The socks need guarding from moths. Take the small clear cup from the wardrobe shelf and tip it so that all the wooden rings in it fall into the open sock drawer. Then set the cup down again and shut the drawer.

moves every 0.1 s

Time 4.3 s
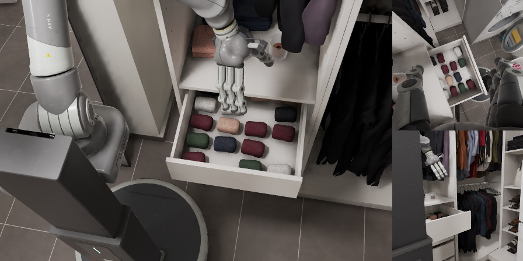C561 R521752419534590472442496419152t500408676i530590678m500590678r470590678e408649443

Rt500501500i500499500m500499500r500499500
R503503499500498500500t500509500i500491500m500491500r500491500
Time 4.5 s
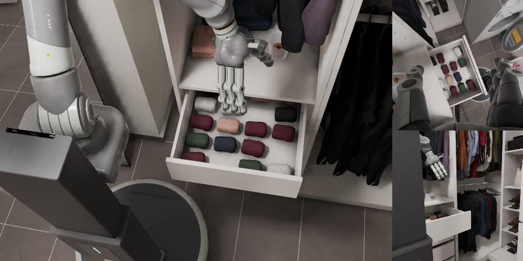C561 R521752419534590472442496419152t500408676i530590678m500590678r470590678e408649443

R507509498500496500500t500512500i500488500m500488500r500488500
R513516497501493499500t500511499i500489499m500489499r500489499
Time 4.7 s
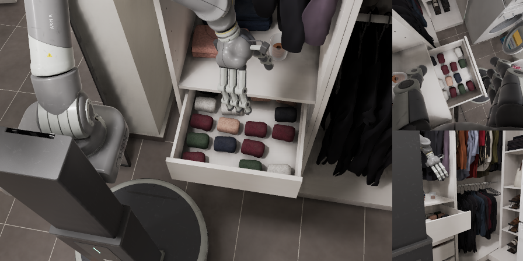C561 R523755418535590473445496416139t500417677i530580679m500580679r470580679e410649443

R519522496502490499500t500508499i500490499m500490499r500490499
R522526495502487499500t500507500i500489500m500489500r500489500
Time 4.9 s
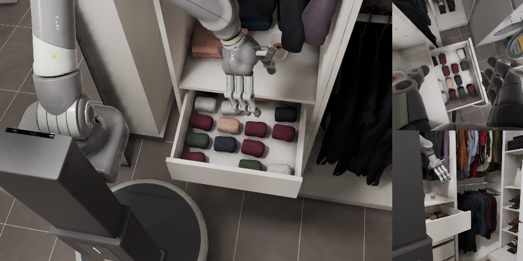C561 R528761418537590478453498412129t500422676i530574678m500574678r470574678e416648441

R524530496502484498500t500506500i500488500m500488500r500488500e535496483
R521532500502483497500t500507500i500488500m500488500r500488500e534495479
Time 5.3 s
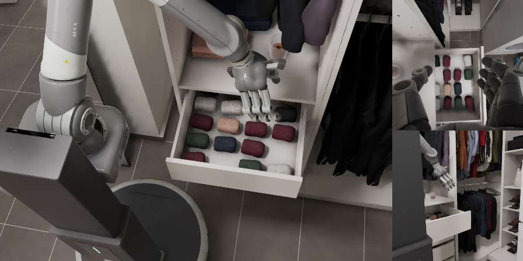C561 R536773419544589487473500404111t500428676i530562678m500562678r470562678e431647434

R499523515501484494500t500509500
R495521517501485493500t500501501i500496500m500496500r500496500
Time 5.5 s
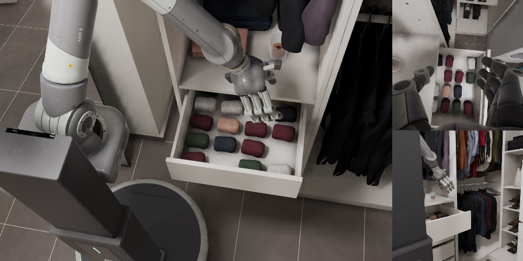C561 R536780423550586495487501401104t500434676i530561678m500561678r470561678e435645428

R491519520501485492500t500499500i500499500m500499500r500499500
R489517523502485491500t500502500i500499500m500499500r500499500e519496470
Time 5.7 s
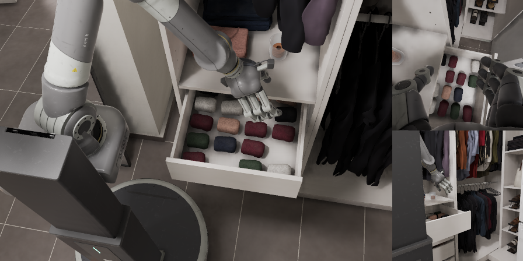C561 R534783426554584499496502400104t500433676i530560678m500560678r470560678e440644422

R488515527502484491500t500512500i500495500m500495500r500495500
R489514532503484491500t500504500i500501500m500501500r500501500
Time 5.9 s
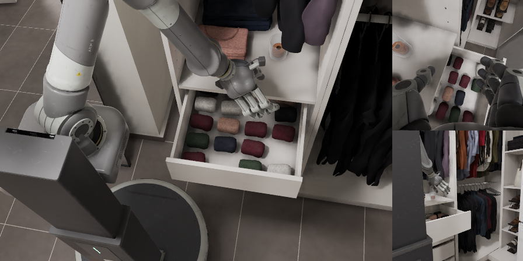C561 R531787433560579509511503401096t500438676i530558678m500558678r470558678e444644418

R491511535503484491500
R494508537503484490500
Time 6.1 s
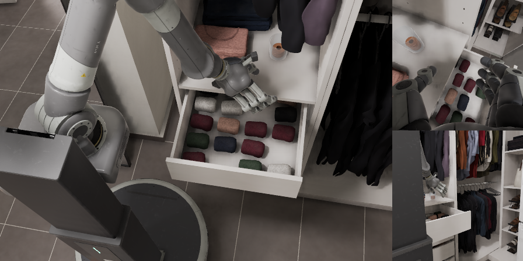C561 R529789441564575518522504403098t500438676i530560678m500560678r470560678e447646418

R496504541503485489500
R499500544503485489500
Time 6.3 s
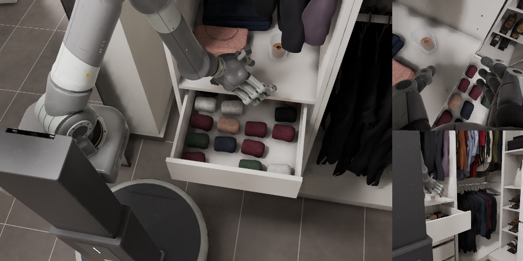C561 R528790450568569526533503406099t500438676i530560678m500560678r470560678e450648420

R503496545503486489500
R504495544503487490500
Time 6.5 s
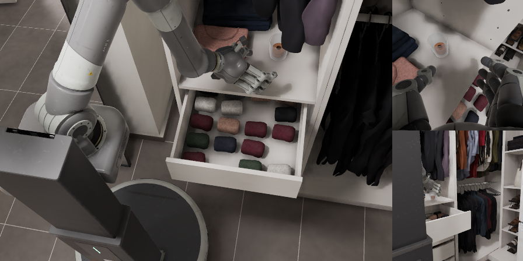C561 R529788460570563535543502410100t500437676i530560678m500560678r470560678e452651423

R504494539502489491500
R503495531502491492500
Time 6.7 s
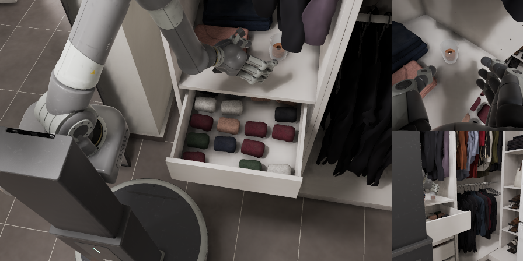C561 R530787469571558541550500413100t500437676i530560678m500560678r470560678e453653425

R502497521502494495500
R502498513502496497500
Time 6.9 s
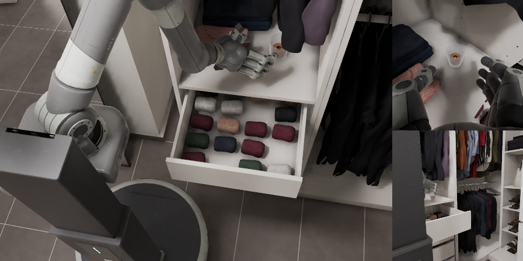C561 R530786473571555545553500415100t500437676i530560678m500560678r470560678e454654427

R501498506
hold
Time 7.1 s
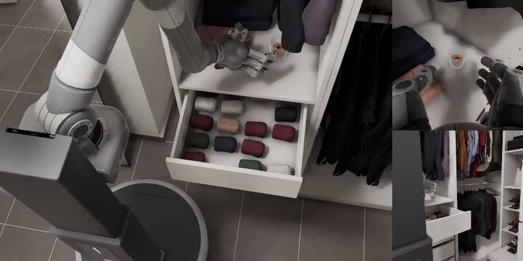C561 R530786474571554546554500416100t500437676i530560678m500560678r470560678e454655427

hold
R501501500
R506505504
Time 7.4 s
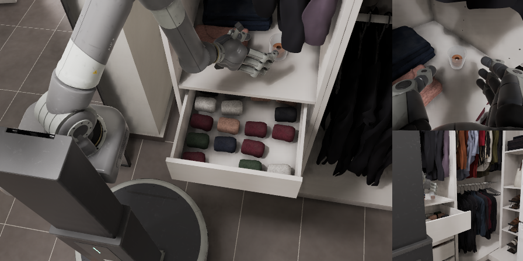C561 R530786474571554546554500416100t500437676i530560678m500560678r470560678e455655427

R511509508
R519513512
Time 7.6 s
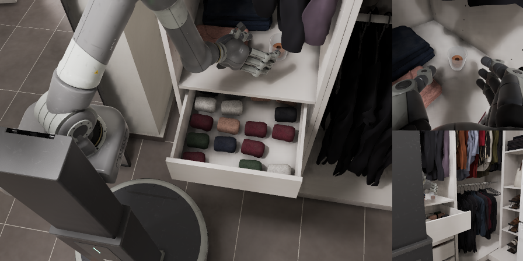C561 R533788476571554546554500416100t500437676i530560678m500560678r470560678e456657429

R524517515t500503500i500496500m500496500r500496500
R526518516t500504500i500495500m500495500r500495500
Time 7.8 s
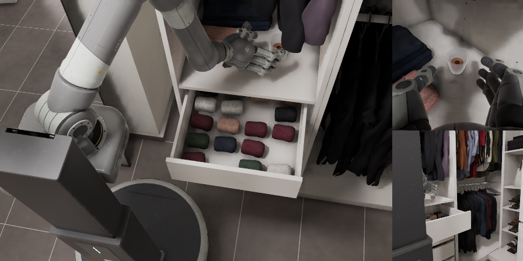C561 R538792479571554546554500416099t500438676i530560678m500560678r470560678e460662431

R524517515i500495500m500495500r500495500
R521514513t500503500i500495500m500495500r500495500e510519512
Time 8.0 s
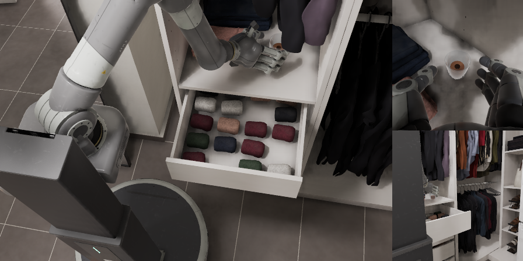C561 R543796483571554546554500416093t500440676i530556678m500556678r470556678e463666433

R518512511t500506500i500495500m500495500r500495500
R513509509t500508500i500495500m500495500r500495500
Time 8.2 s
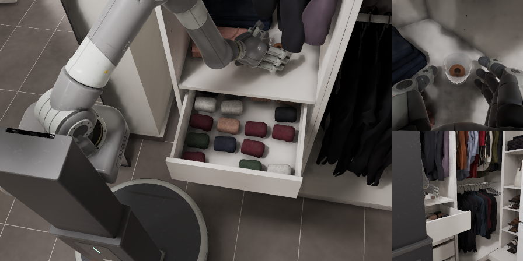C561 R547799486571554546554500416089t500442676i530554678m500554678r470554678e465670436

R510506505t500503500i500496500m500496500r500496500
R505503502t500503500
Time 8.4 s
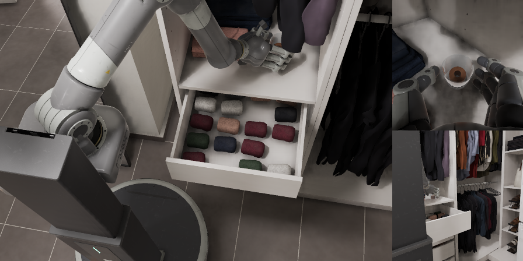C561 R550800487571554546554500416082t500446676i530551678m500551678r470551678e466672437

hold
Rt500505499i500497500m500497500r500497500
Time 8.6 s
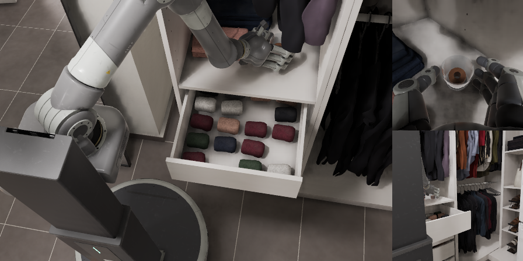C561 R550800487571554546554500416080t500447676i530550678m500550678r470550678e466673437

Ri500495500m500495500r500495500
Rt500505500i500495500m500495500r500495500
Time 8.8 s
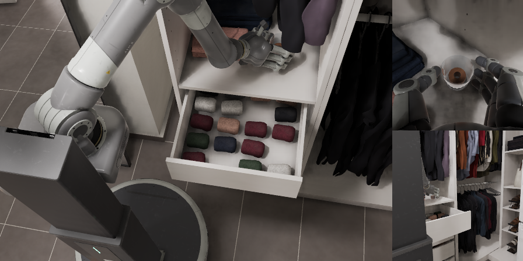C561 R550800487571554546554500416074t500450676i530547678m500547678r470547678e466673437

Rt500505500i500495500m500495500r500495500
Rt500505500i500495500m500495500r500495500
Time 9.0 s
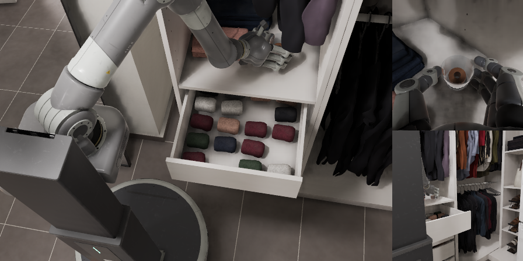C561 R550800487571554546554500416070t500451676i530545678m500545678r470545678e466673437

Rt500505500i500495500m500495500r500495500
Rt500505500i500495500m500495500r500495500
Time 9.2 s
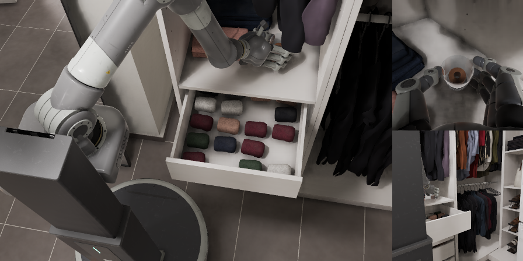C561 R550800487571554546554500416064t500455676i530542678m500542678r470542678e466673437

Rt500505500i500495500m500495500r500495500
Rt500500501i500495500m500499500r500495500
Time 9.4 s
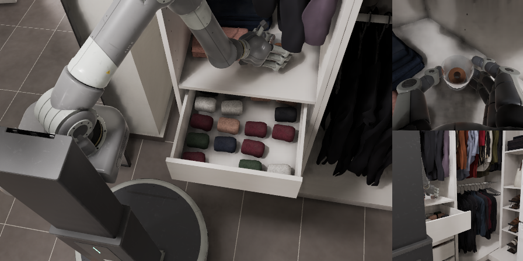C561 R550800487571554546554500416061t500456676i530540678m500541678r470540678e466673437

Rt500499500i500495500r500499500
Ri500495500r500501500
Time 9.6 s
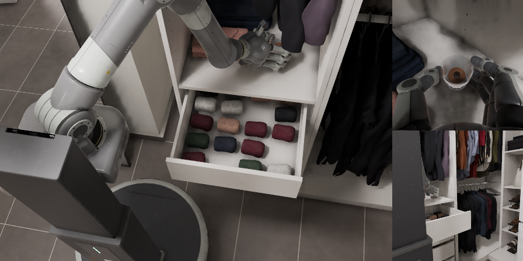C561 R550800487571554546554500416063t500455676i530536678m500541678r470539678e466673437

Ri500495500r500501500
Ri500495500
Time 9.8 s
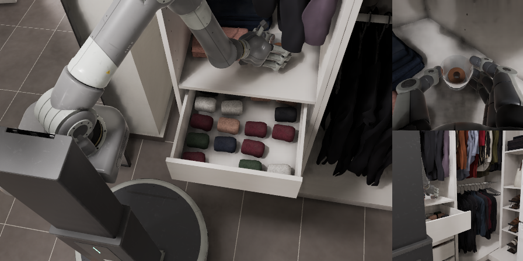C561 R550800487571554546554500416063t500454676i530534678m500541678r470540678e466672437

Rt500504500i500499500m500498500r500498500
Rt500508499i500498499m500496499r500496499
R500499500t500512498i500497499m500495499r500494499
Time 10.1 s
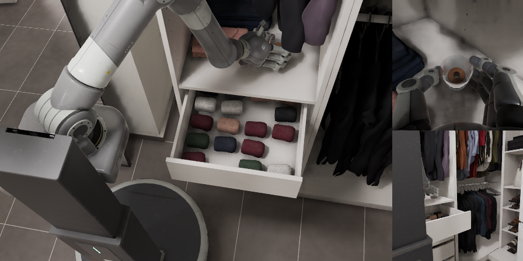C561 R550800487571554546554500416061t500455676i530534678m500540678r470539678e466672437

R498494499i500495499
R496489498i500494499m500494499r500494499
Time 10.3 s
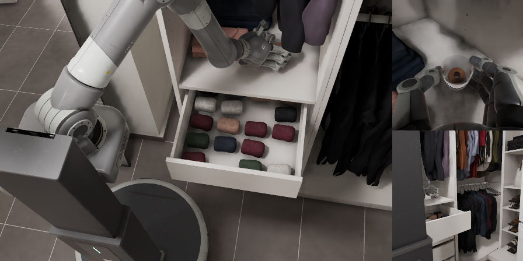C561 R550800487571554546554500416060t500456676i530534678m500540678r470538678e466672436

R495487497
R495489497
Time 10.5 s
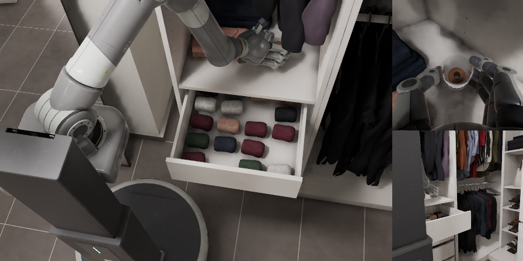C561 R549797487571554546554500416060t500457676i530534678m500539678r470538678e464669435

R497493498
hold
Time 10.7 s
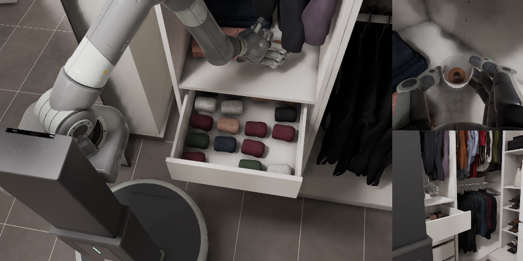C561 R548795486571554546554500416060t500456676i530534678m500539678r470538678e463667435

hold
hold
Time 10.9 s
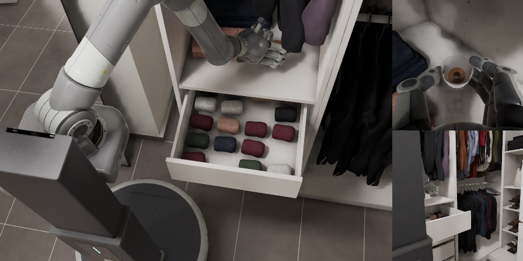C561 R548795486571554546554500416060t500456676i530534678m500539678r470538678e463667435

R498499493497498498500
R495498484494496496500
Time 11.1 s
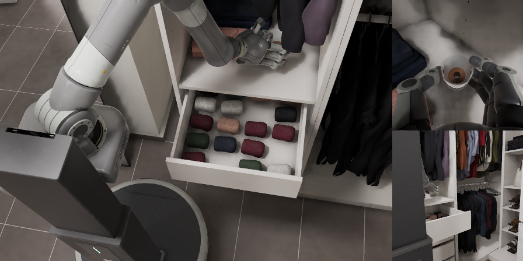C561 R547795484571554545556496417060t500456676i530534678m500539678r470538678e463667434

R492496473492493494500
R490495465489490492500
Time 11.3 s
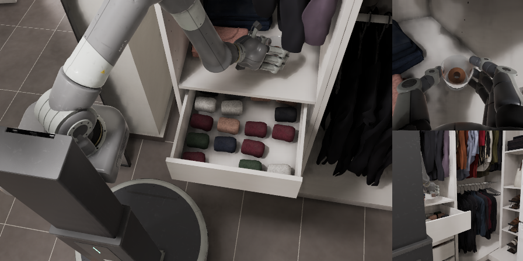C561 R546794477571553546560488421059t500456676i530534678m500539678r470538678e463665433

R487495457485488490500
R485495452483487489500
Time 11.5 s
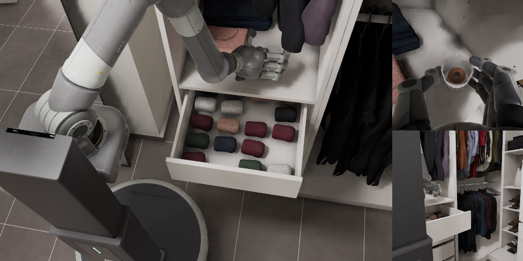C561 R543793467571553547566473430059t500456676i530534678m500539678r470538678e462663430

R484496448483486488500e499494492
R484497448482486487500e502498494
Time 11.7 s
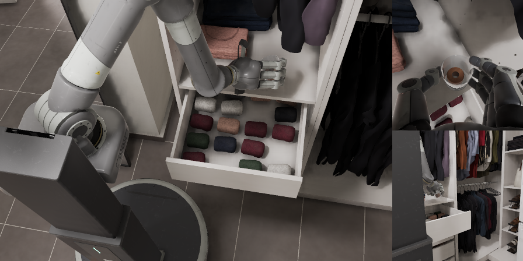C561 R540792455571552547570458442059t500456676i530534678m500539678r470538678e462661428

R484501452481486486500e506503496
R484505457481485486500e511510499
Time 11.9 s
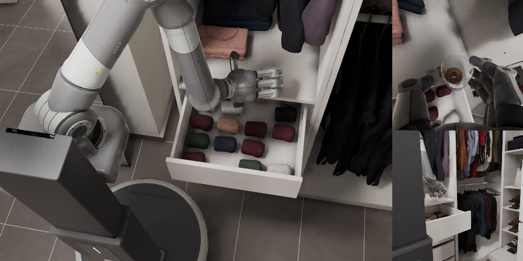C561 R536792445572551548570443457059t500456676i530534678m500539678r470538678e463662427

R485511463481485485500
R486515468481486485500
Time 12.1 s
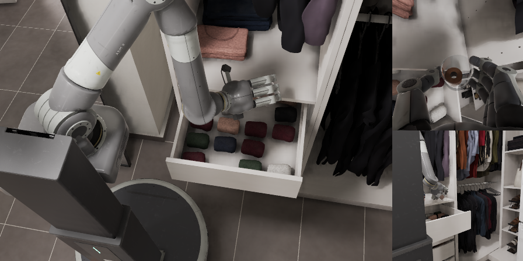C561 R533795437572549549566430474059t500456676i530534678m500539678r470538678e466665428

R486520474481486485500
R486523479482487484500
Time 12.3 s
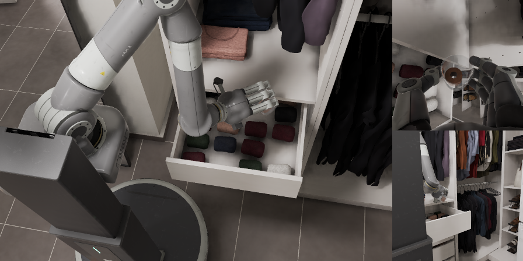C561 R530799432572547550559420491059t500456676i530534678m500539678r470538678e470671430

R487528483482487484500
R488531488481487484500
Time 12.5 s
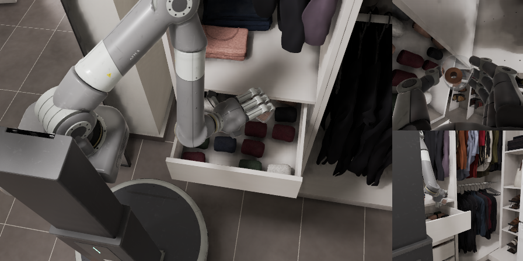C561 R528805428573545551548413508059t500456676i530534678m500539678r470538678e476681432

R488530492482488484500e518549511
R488529494483489484500
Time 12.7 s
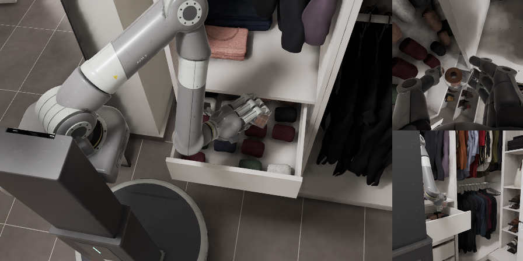C561 R525812427574543552535410524059t500456676i530534678m500539678r470538678e480692434

R490525495484490485500
R491522495484491486500
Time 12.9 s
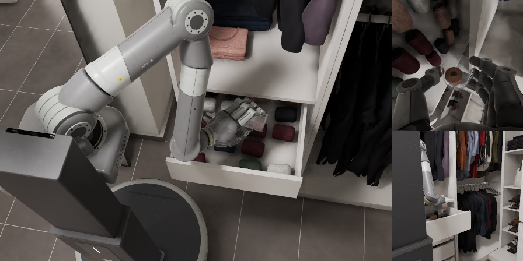C561 R523817425575540553522410537059t500456676i530534678m500539678r470538678e483701436

R491518497485491487500
R492515499486492488500
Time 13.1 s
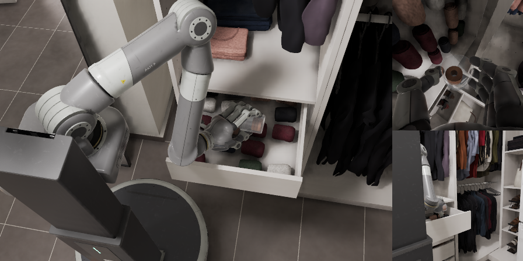C561 R521821425575539553510413548059t500456676i530534678m500539678r470538678e484708437

R493512499487493488500
R494509499488494489500
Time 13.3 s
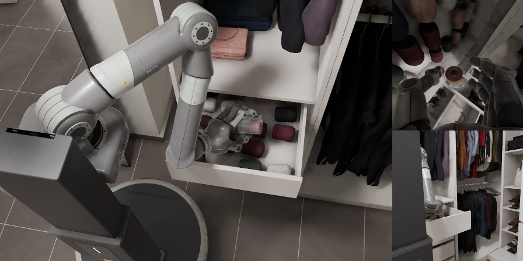C561 R520823425576537554499418557059t500456676i530534678m500539678r470538678e485713437

R494507500489494489500
R494505502489494489500
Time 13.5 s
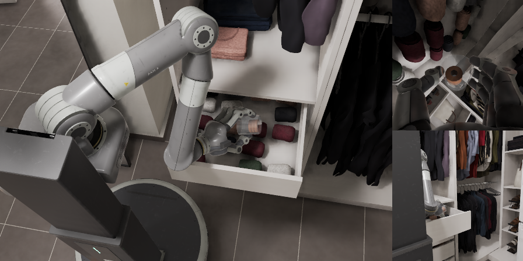C561 R518824425576535554490423563059t500456676i530534678m500539678r470538678e485717438

R495503502488494489500e496515508
R495502502488495489500
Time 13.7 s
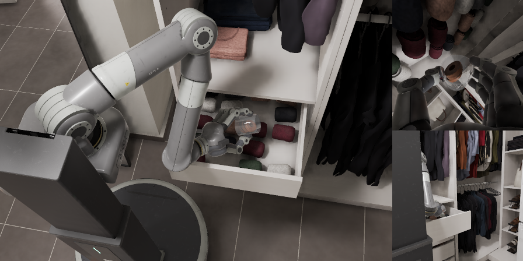C561 R517825425577533555480431569059t500456676i530534678m500539678r470538678e484720439

R495501503488495489500
R496500503488495489500
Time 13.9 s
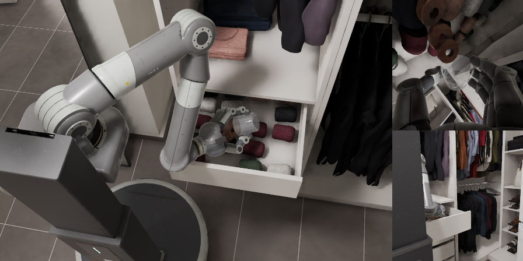C561 R516825426578531555472439574059t500456676i530534678m500539678r470538678e483723441

R496500503489495489500
R495500503490496490500
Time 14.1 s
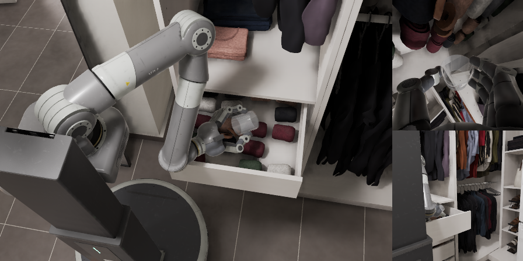C561 R515825426578529555464448578059t500456676i530534678m500539678r470538678e483725442

R496500502492497493500
R498500501495498495500
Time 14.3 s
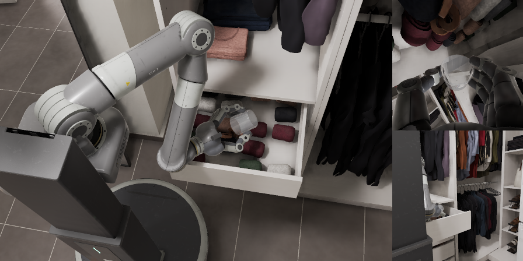C561 R515825427578528555460455580059t500456676i530534678m500539678r470538678e482726443

R499500500498499497500
R500500500499499499500
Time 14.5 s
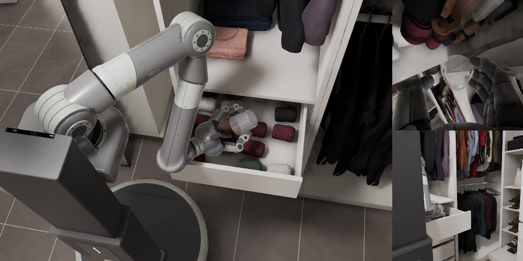C561 R514825427579527556459456580059t500456676i530534678m500539678r470538678e483726442

hold
hold
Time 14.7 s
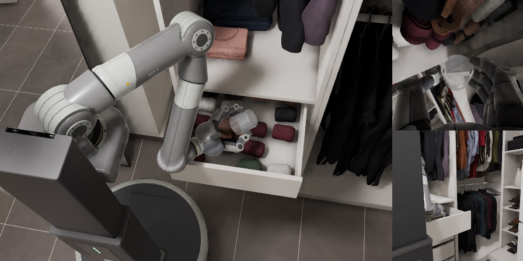C561 R514825427578528556458457580059t500456676i530534678m500539678r470538678e482726442

R501500499504502503500
R503500498507503507500
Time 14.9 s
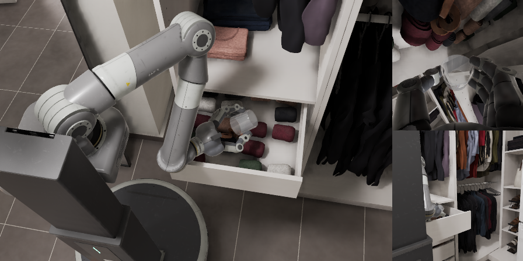C561 R515825426578528555461452579059t500456676i530534678m500539678r470538678e483726442

R505499497511505511500
R506499497515506514500
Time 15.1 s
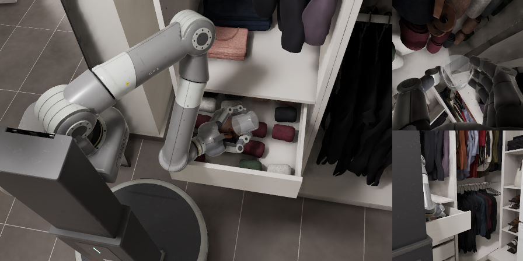C561 R516825426578530555469442575059t500456676i530534678m500539678r470538678e483724442

R507498496519508517500
R509496495521510519500
